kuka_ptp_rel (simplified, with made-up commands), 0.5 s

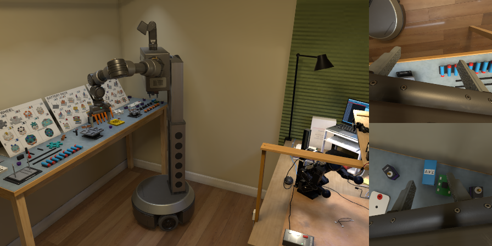R joints 102 147 -147 120 -16 -64 -48, -20 -651 62, -12 -60 -79, -98 20 0, 61. L joints 107 52 -124 116 -67 1 93, 450 370 203, 0 0 -100, 85 53 0, 110. Torso joints 886. Base. Camera 328 2237 900, -21 -91 -36, -97 22 0

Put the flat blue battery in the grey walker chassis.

R: PTP_REL {A1 4.07, A2 -3.74, A3 7.37, A4 -3.02, A5 -30.84, A6 0.78, A7 28.65}
R: GRIP(42.4)
L: PTP_REL {A1 0.02, A2 -0.11, A3 0.02, A4 -0.07, A5 -0.03, A6 0.07, A7 0.05}
